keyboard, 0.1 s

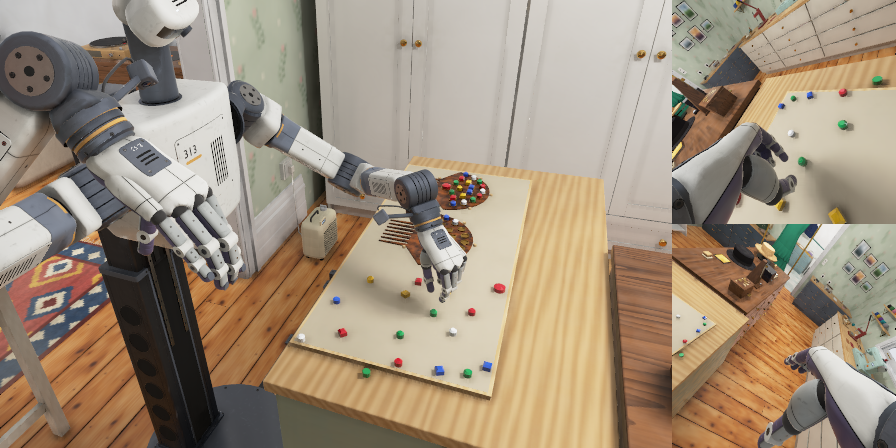R -174 317 468, 0 100 0, 93 0 -38, 96, tips 15 -12 123, 21 106 124, 4 106 125, -13 107 122, -28 104 102. L 185 699 865, 0 100 0, -50 0 87, 11, tips 15 -29 124, 15 -66 125, 6 -44 74, -10 -40 66, -21 -39 60. Base. Camera 759, -2 52 86, 100 4 0

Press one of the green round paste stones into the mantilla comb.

L> a1 f3 s4 q1
